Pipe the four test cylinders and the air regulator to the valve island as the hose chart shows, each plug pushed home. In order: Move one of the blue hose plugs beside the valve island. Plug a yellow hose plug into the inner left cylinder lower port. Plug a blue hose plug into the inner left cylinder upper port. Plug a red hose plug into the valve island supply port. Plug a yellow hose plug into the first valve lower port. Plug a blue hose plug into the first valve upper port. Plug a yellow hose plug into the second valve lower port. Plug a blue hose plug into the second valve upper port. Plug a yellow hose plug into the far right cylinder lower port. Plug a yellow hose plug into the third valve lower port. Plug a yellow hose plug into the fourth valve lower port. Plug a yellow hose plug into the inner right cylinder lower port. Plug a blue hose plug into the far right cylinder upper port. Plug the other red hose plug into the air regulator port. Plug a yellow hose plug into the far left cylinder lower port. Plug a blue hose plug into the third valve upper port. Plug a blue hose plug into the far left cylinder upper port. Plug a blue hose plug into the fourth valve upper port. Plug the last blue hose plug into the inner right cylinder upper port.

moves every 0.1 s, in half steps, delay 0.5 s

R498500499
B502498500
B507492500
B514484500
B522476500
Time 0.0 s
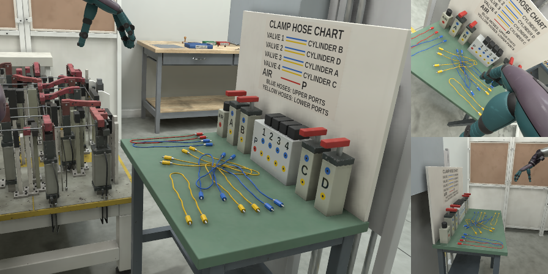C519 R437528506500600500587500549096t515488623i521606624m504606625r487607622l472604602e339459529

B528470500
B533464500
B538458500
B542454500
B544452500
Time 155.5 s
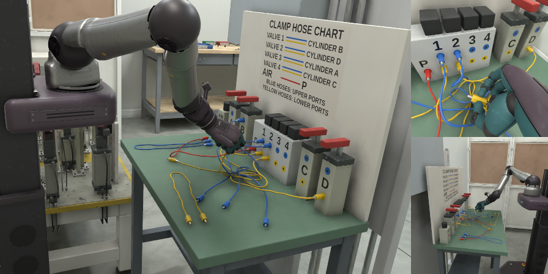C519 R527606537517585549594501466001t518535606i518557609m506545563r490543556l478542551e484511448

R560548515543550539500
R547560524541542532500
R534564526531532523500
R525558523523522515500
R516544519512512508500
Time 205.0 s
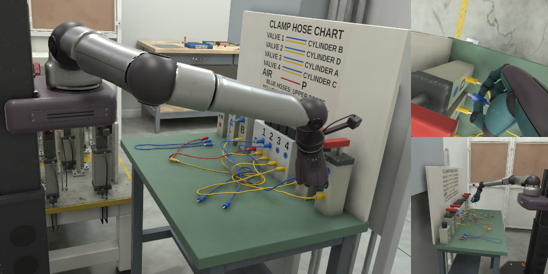C519 R577602487514549586522583449001t519535606i519558608m506546562r490543555l478542550e476535437

R499500502t504510494i494490493
R503506505t504508496i495492494
R507514510499498502500t503506498i499493496m500500501l501500500
R513518512t501505498i500495497
R515518513499498502500t501504498
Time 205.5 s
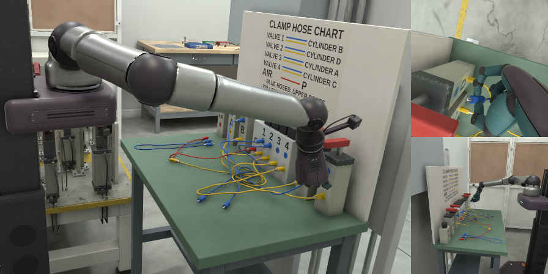C519 R577602487515549586523583448001t517534607i527555607m506545561r490544555l478543550e476535437

R514512510t500504498i500496498
R512504510i501497498
R510500507
R510498507500500500500t500503499
R509498507
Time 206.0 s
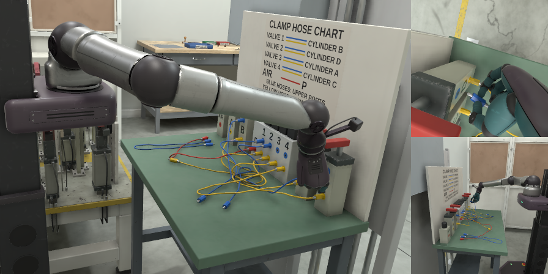C519 R578604489514550586522583449002t519534606i519557608m506545562r490544556l478542551e478537438

Rm500499501r500499501l500500501
R500492500i500496498
R497488497t501505498i501495498
R495484496t501506497i501494497r499500499
R493484496t501504498i501496498m500501499l500500499
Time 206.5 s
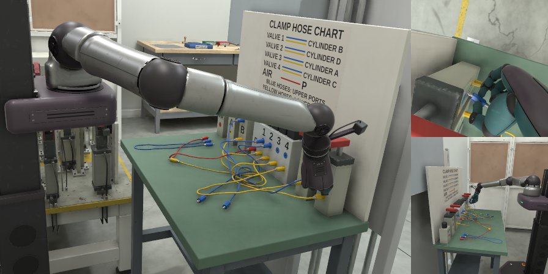C519 R581605490513550586522583449003t519534606i519558607m506545563r490544556l478542551e481538442

R495482496t500503498i500497498l501500500
R495482496m500500501r500500501
R499482498t500503499
R499484498
R498488499
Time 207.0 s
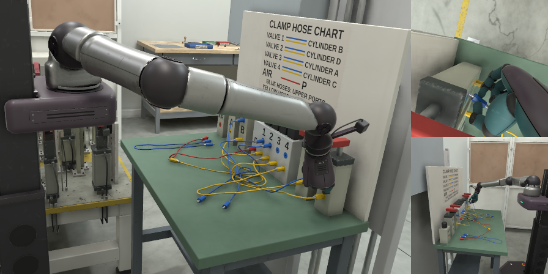C519 R582604490513550586522583449002t519534606i519558608m506545563r490543557l478542551e481538442

hold
R498498501
R498502501
hold
hold
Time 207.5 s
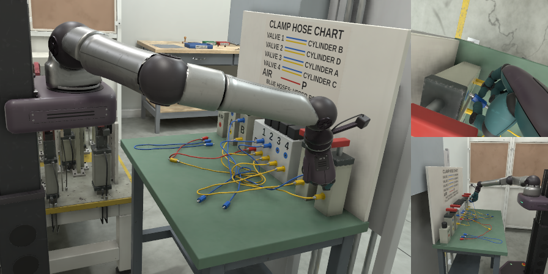C519 R581601489513550586522583449003t519533607i518558607m506545564r490543557l478542551e481536441

hold
hold
R498496501507500510500t500505498i501496498m500500501l500499501
R498496499516502523500t500509496i501492496r500499501
R499494502522502531500t501513493i503488493
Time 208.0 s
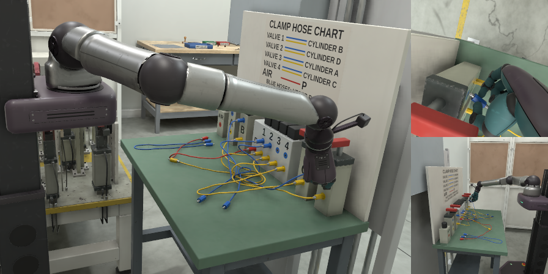C519 R582601489513550586522583449003t519533607i518558607m506545564r490543557l478542551e481536441

R501494502524502532500m500500499r500500499l500500499
R503494505518502524500t501513493i501487492m500500498l500501499
R505494505i496487492r500501498
R509494505t503513493
R511496505t504516491i499485490
R514496508t505519489i501482487
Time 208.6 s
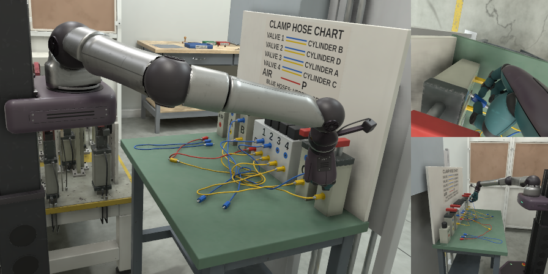C519 R582601489509545589513588454002t518534606i520558608m506545565r490542558l478541552e484538445

R518494509t506521487i502480485
R518494511t507523485i505478483
R520494512t507525482i506476480
R520494512t508526482i507475479
R519496514t507525483
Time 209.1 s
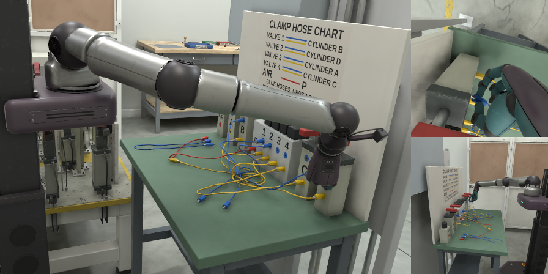C519 R583600490506538592503592462001t516535606i520558608m506545563r490543556l478542551e489540451

Rt505520487i505481486
Rt505521486i505480485
hold
Rt505522484i505479483
R513498514i505478483
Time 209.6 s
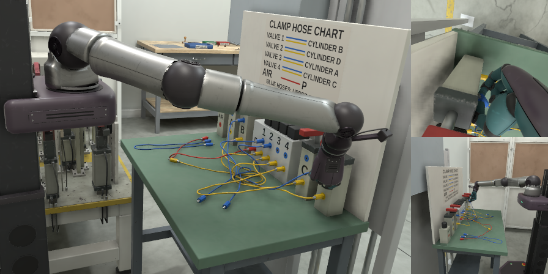C519 R586600491506538592503592462000t517542602i520551604m506545562r490543556l478542551e491541455

Rt505523483i505478482
hold
R511498513i506477481
R506500514
R497502512
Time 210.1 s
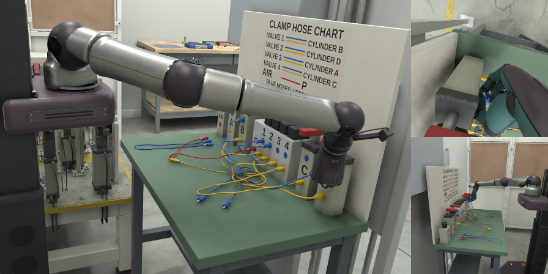C519 R586599490506538592503592462000t517542604i519551606m506545563r490543556l478542551e492541456

R481504509
R461508506t506523482
R438510497t506525481i506477479
R424510483t505522484i505479482m500500499r500501499l500500499
R419510477t504519488i504482486
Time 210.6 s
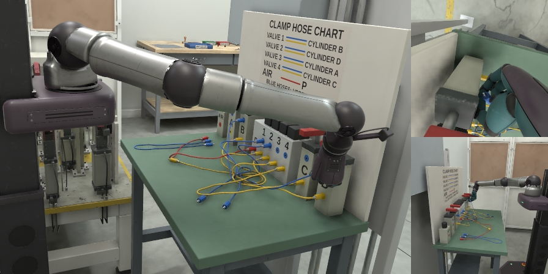C519 R586599490506538592503592462000t517542604i519551606m506545563r490543556l478542551e491540455

R420512476
R422514476l501500500
R422516476m500500501
R420518474
R425520473496504499500
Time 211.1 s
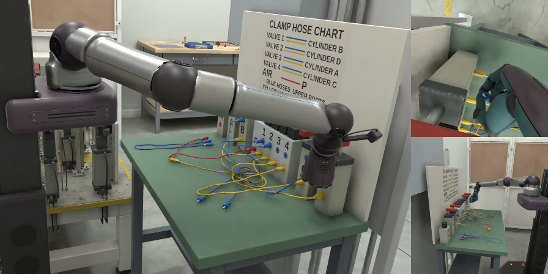C519 R577601490506538592504592461000t517542605i519550607m506545562r490543556l478542551e481540443

R429520470492510500500
R435520474483522501500
R440520475472536503500
R448520477463548504500
R452520480459556507500
